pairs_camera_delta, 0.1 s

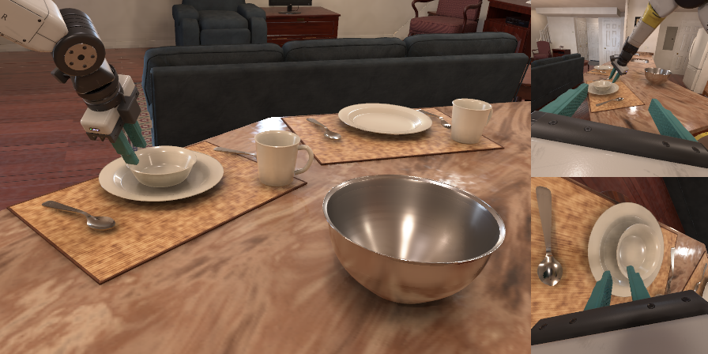R -244 -50 966, 13 55 82, 24 -82 52, 28. L -703 -72 631, 88 -8 47, 44 55 -71, 110. Camera 497, 2 -90 -43

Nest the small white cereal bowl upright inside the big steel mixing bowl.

R: position x=+1 y=+12 z=+16 rotation rx=+0.5 ry=+0.0 rz=+0.1 | L: position x=+0 y=+0 z=+0 rotation rx=+0.1 ry=+0.1 rz=+0.0
